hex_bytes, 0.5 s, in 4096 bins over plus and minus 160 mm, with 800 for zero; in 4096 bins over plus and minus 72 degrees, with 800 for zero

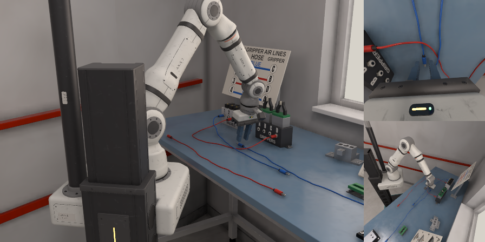R 233 497 1457, -12 97 23, -89 0 -47, 24. Base. Camera 539, -1 28 96, 100 2 0

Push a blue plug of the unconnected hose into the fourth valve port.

84180992B7FA8017FAFFF800800800
